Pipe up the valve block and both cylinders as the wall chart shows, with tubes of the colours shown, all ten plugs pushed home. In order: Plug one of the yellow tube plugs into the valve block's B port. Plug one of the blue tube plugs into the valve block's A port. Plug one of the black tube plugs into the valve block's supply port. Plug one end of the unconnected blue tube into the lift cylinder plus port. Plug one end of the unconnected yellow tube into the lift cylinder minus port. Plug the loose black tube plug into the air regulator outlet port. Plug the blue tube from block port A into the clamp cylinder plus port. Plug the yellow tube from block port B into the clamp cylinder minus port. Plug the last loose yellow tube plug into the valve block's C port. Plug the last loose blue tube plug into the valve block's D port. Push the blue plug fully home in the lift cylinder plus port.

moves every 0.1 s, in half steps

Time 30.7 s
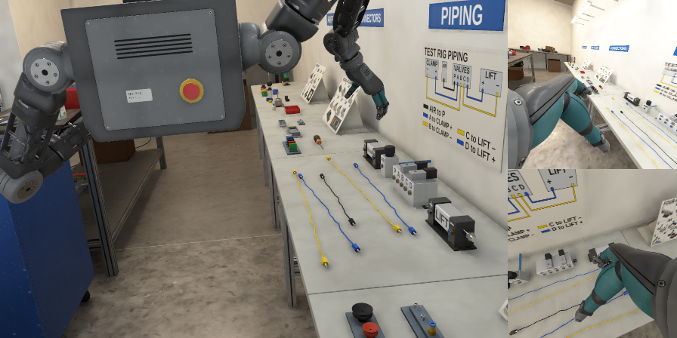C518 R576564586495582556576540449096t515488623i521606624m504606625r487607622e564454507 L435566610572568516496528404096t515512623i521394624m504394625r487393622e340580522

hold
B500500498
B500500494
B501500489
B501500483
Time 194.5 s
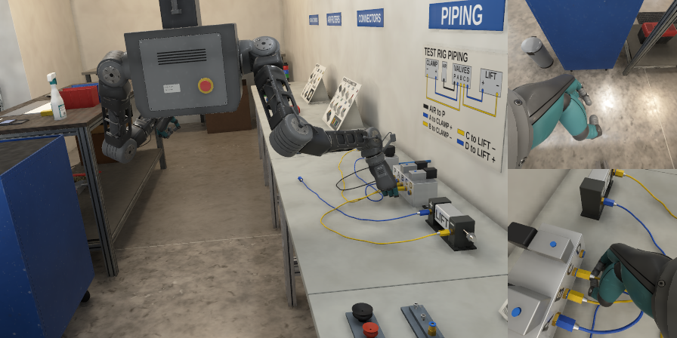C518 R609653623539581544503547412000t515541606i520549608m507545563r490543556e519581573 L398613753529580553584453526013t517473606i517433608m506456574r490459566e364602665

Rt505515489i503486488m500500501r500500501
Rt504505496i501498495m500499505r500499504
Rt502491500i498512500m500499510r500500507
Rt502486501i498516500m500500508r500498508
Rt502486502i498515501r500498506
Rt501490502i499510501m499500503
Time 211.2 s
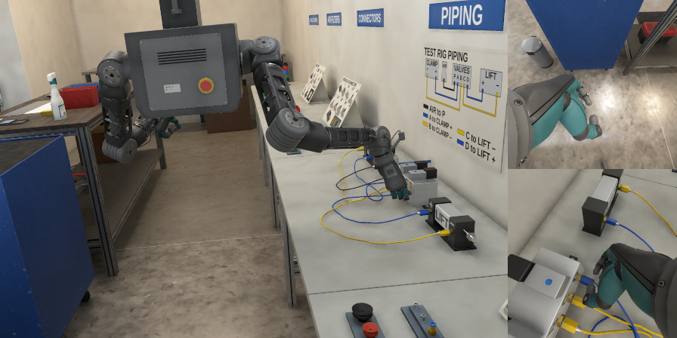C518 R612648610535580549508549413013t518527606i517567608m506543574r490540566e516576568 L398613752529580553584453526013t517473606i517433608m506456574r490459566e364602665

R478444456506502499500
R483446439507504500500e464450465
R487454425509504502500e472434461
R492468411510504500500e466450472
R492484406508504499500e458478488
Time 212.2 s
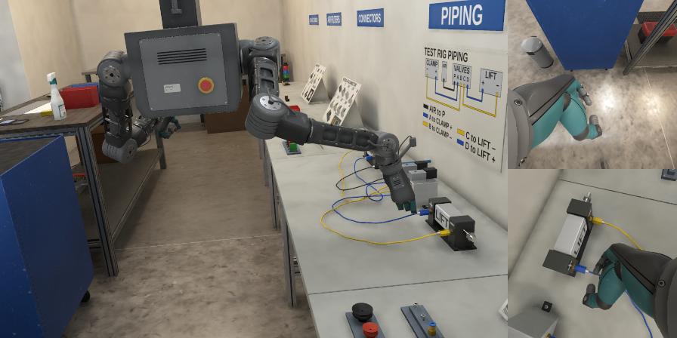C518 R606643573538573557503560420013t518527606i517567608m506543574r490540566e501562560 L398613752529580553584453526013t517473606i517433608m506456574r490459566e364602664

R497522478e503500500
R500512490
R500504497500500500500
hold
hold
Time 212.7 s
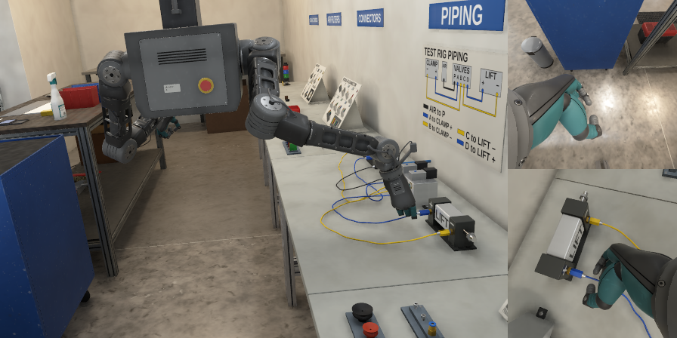C518 R606645571539573557503560420013t518527606i517567608m506543574r490540566e501563560 L398613752529580553584453526013t517473606i517433608m506456574r490459566e364602664

R507510500
R514520501t500503499i501496498m500500499r500500499e522504501
R520528503t500501500i500499499m500500501r500499500e529506502
R523528503t500505499i501495498m500500499r500500499
R520522503t500500501i500501501m500500501r500500501
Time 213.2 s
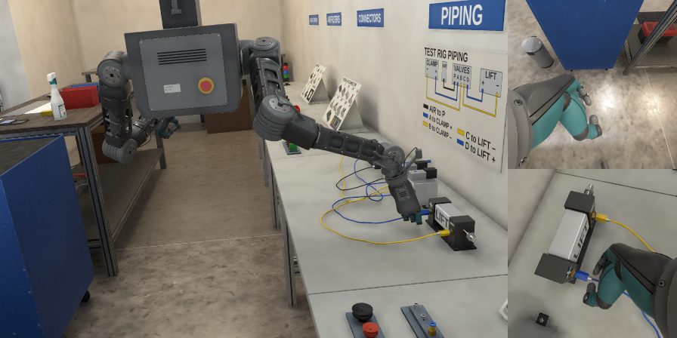C518 R611651571539573557503561420008t518530605i518564606m506543574r490540566e507564560 L398613752529580553584453526013t517473606i517433608m506456574r490459566e364602664

R516516502t500503499i500497499m500500499r500501499e513522513
Rt500499501i500501501m500500501r500500501e504518511
R503502500
Rt500498501i500501501
hold
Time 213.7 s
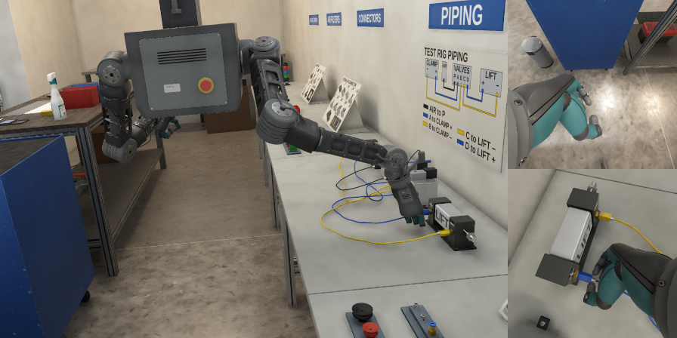C518 R612652571539573557503560420009t518530606i518564608m506543574r490540566e508567562 L398613752529580553584453526013t517473606i517433608m506456574r490459566e364602664

Rt500505500i500495500
Rt500505500
Ri500495500
Rt500498500i501495500
Rt500500499i500497499r500500499
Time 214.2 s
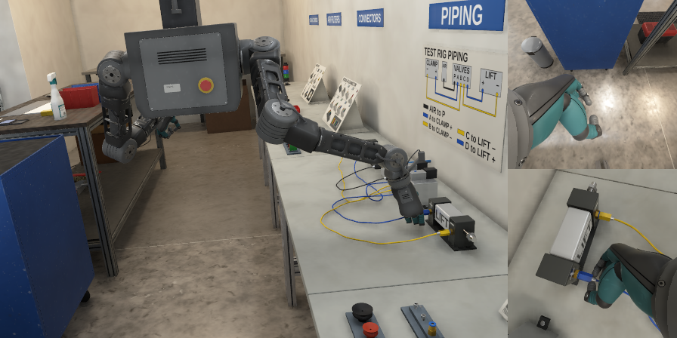C518 R612652571539573557503560420004t517533607i518560608m506543574r490540566e508567562 L398613752529580553584453526013t517473606i517433608m506456574r490459566e364602664

Rt501508495i502492495m500500498r500500497
Rt502516491i503487491m500500497
Rt502517491i503486491m500500497r500500497
Rt502517491i503484491m500500497r500500497
Rm500500497r500500497
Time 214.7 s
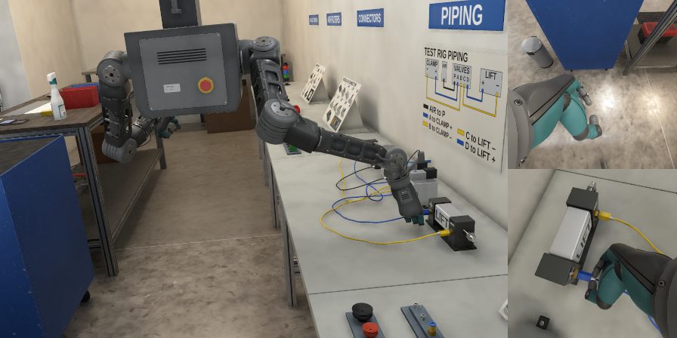C518 R612652571539573557503560420000t518535606i519557607m506543570r490540562e508567562 L398613752529580553584453526013t517473606i517433608m506456574r490459566e364602664

R503500500t502517491m500500497r500500497
Rt502518490i503483489m500500497r500500497
hold
Rt502518489m500500497r500501497
R512494497
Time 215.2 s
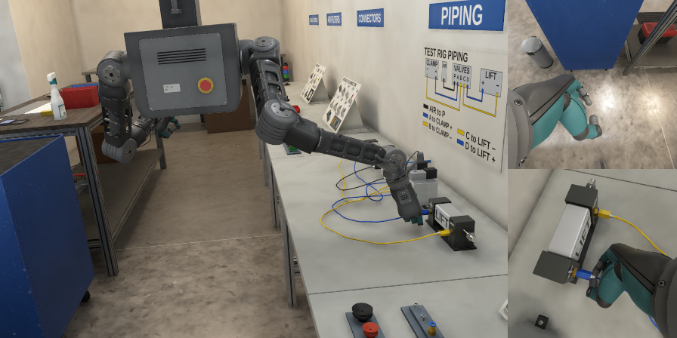C518 R612653572538573557502561420000t517539604i519553606m506543566r490541558e508568562 L398613753529580553584453526013t517473606i517433608m506456574r490459566e364602664

R516492495i503486491m500500497e502512507
R520488497t503514492m500501498r500501499e503518510
R523484500e504514508
R527480501e508512509
R534478501t503515491i503485491m500501499r500501499e511512508
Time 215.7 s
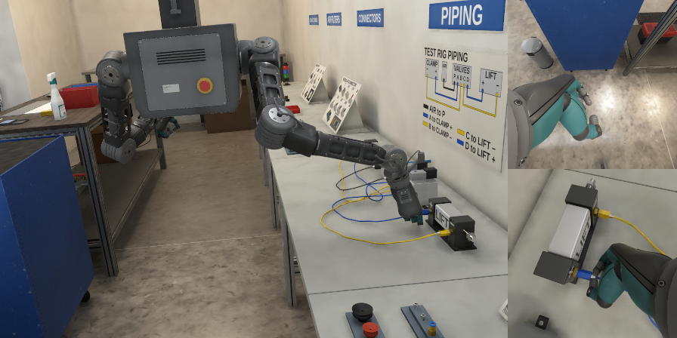C518 R612653572538573556501561420000t517540604i519553606m506544563r490542556e508571564 L397613753528580553585453526013t517473606i517433608m506456574r490459566e364602665

R536480499
R536482495
R536484495
R537486498
R536482502
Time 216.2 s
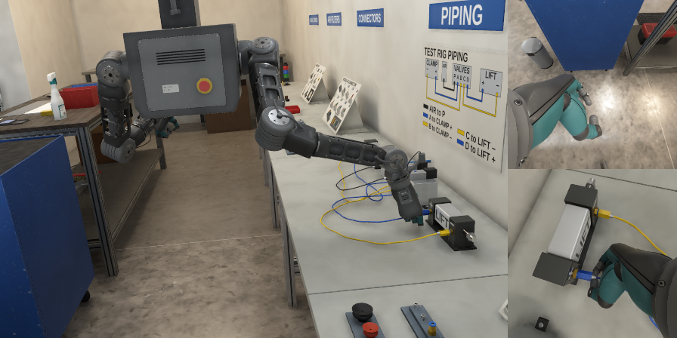C518 R612653572538573556501561420000t515540604i519552606m506545563r490543555e508573565 L397613753528580553585453526013t517473606i517433608m506456574r490459566e364602665

R535480504
R529480502e511490496
R521482499e507484490
R512488497e504480488
R508492496e501482488
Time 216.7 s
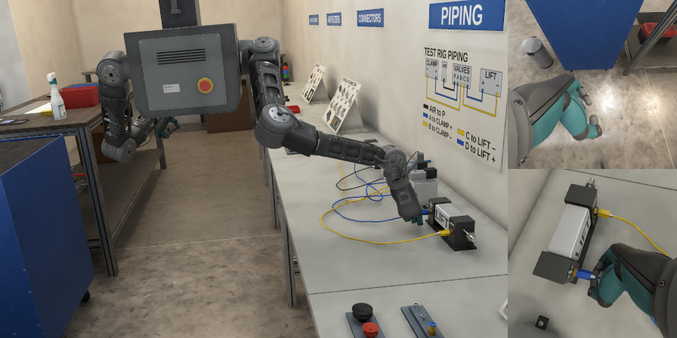C518 R612653572539573556502561420000t516541604i520551606m506545563r490543555e508571564 L397613753529580553584453526013t517473606i517433608m506456574r490459566e364602664

R506492495t504515491i503485491e503488492
hold
hold
Rt504516489i503485489
Rt504517489i503484489
Re506490495
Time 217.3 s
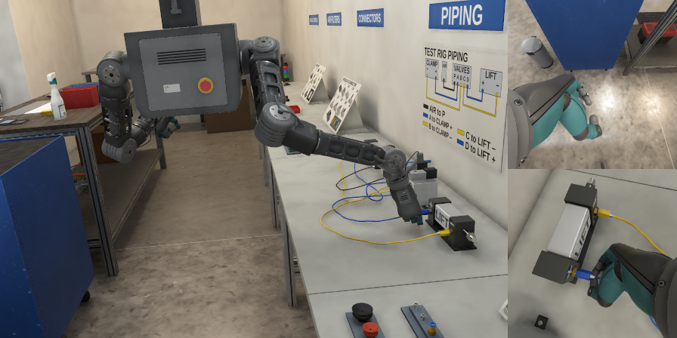C518 R611653572539573557502561421000t516541606i520550607m506545563r490543555e507570563 L398613753529580553584453526013t517473606i517433608m506456574r490459566e364602664

R511490496t504516489i503485489
Rt503510493i502492493m500499503r500499503e508488493
Rt502497499i499505498m500499506r500499505
Rt502489499i498515500m500499509r500498510
R509492494t502485501i498515501m500500506
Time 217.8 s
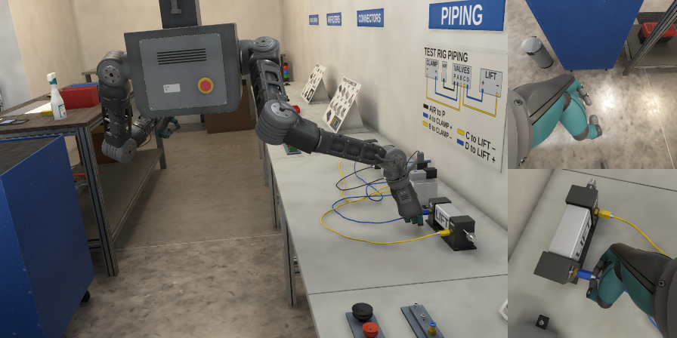C518 R612652572539573557503560420002t517535605i518560607m506544570r490541563e508568562 L398613753529580553584453526013t517473606i517433608m506456574r490459566e364602664

Rt501487501i498514502m500500504
Rt501491502i499506501m500500503
Rt500498501i500501500m500500503
Rt500501500i500498500
hold
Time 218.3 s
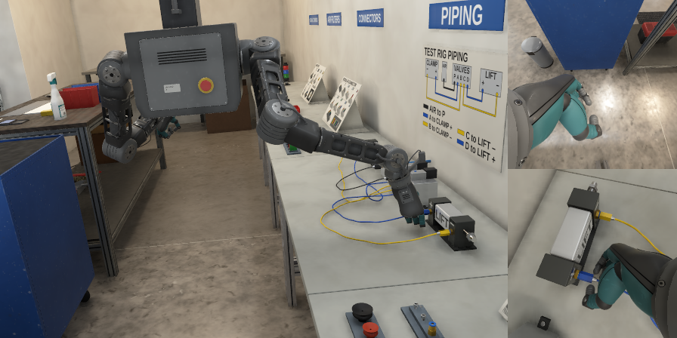C518 R613652571539573557503560420015t518526607i517567608m506544574r490541566e509568562 L398613752529580553584453526013t517473606i517433608m506456574r490459566e364602664

Rt500502500
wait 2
Re494516508
R502500501e485544526
Re478562541
R499500502e480566550
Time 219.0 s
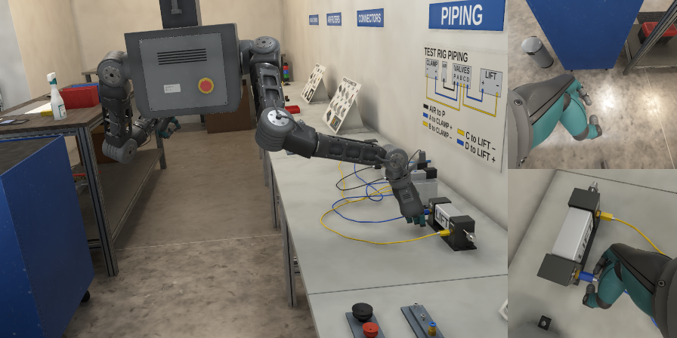C518 R613652571538573557503561420013t518527607i517567608m506544574r490541566e506575567 L398613752529580553584453526013t517473606i517433608m506456574r490459566e364602665

Re483566555
Re491564558
Re496560562
Re501554564
Re507550566
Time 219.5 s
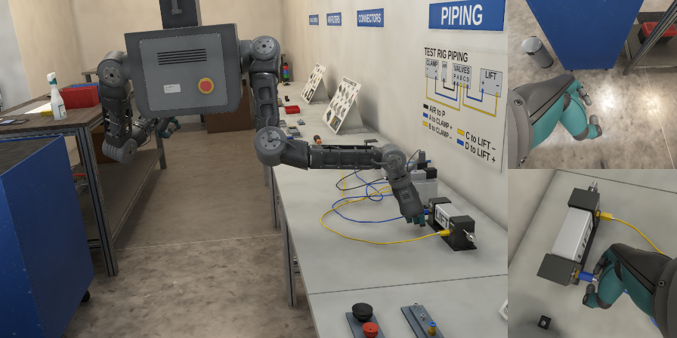C518 R613652571539573557503561421013t518527607i517567608m506544574r490541566e504592583 L398613752529580553584453526013t517473606i517433608m506456574r490459566e364602665

Re512548570
Re518544572
Re524538574
Re530532573
Re533528573
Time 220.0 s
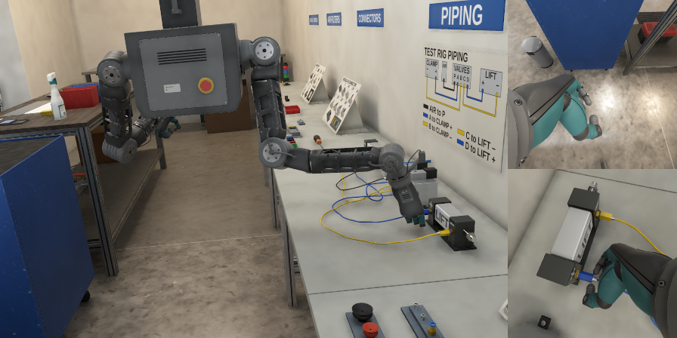C518 R613652571539573557503561421013t518527607i517567608m506544574r490541566e510602602 L398613752529580553584453526013t517473606i517433608m506456574r490459566e364602664

Re538522572
Re543516573
Re548510572
Re552506570
Re555500567
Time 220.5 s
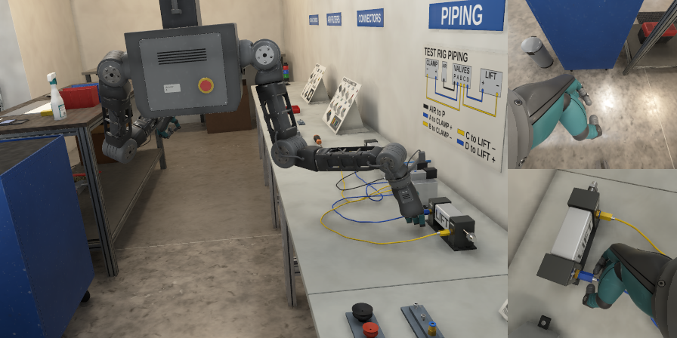C518 R613652571539572557503561421013t518527607i517567608m506544574r490541566e521606621 L398613752529580553584453526013t517473606i517433608m506456574r490459566e364602664

Re557492564
R498496496e545490547
R491484488e517496513
R483466482e498502493
R478446483
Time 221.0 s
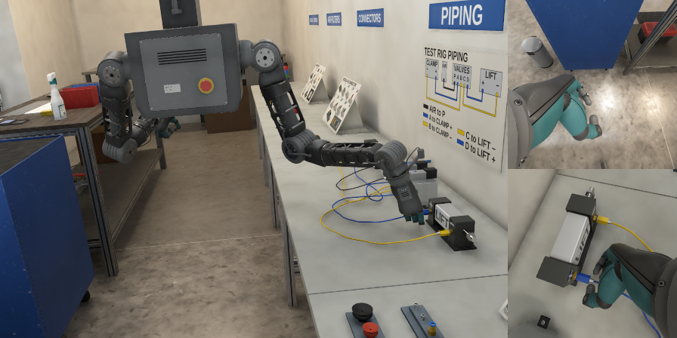C518 R611648569539573557503560420013t518527607i517567608m506544574r490541566e529605629 L398613752529580553584453526013t517473606i517433608m506456574r490459566e364602665

R473432492
R465422506
R460422520e491502521
R460428532e496500532
R464440541e493502535
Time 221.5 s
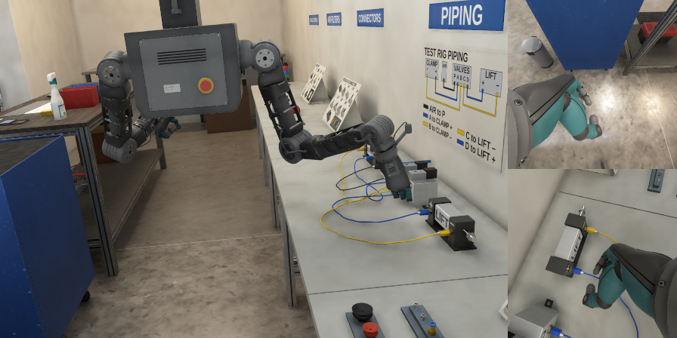C518 R602629572539573556503560420013t518527607i517567608m506544574r490541566e527606633 L398613752529580553584453526013t517473606i517433608m506456574r490459566e364602664

R466454542
R469466537
R476478532
R485486523
R493494512
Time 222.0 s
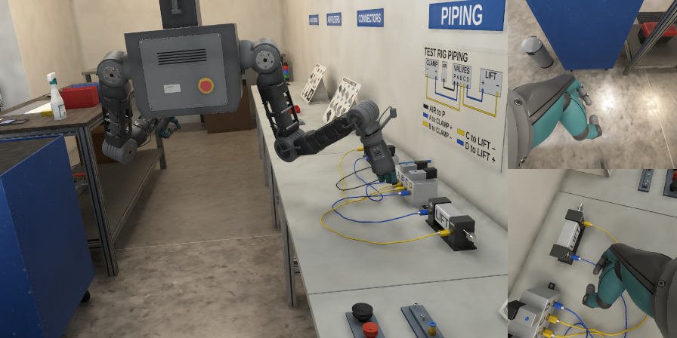C518 R594620581539573556503560420013t518527607i517567608m506544574r490541566e524607640 L398613752529580553584453526013t517473606i517433608m506456574r490459566e364602665

hold
hold
hold
hold
hold
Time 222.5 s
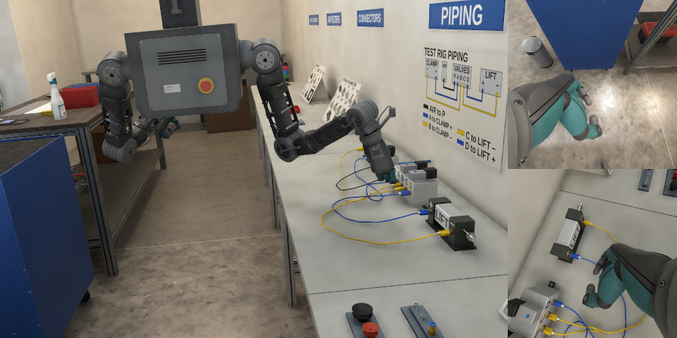C518 R594620582539573557503560420013t518527607i517567608m506544574r490541566e524607640 L398613752529580553584453526013t517473606i517433608m506456574r490459566e364602665

hold
hold
hold
hold
hold
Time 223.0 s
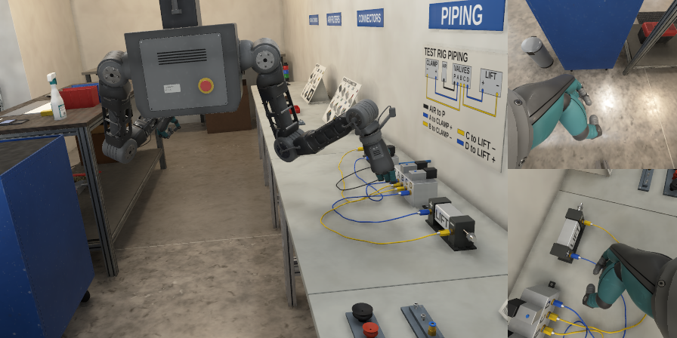C518 R594620582539573557503560420013t518527607i517567608m506544574r490541566e524607640 L398613752529580553584453526013t517473606i517433608m506456574r490459566e364602665

done
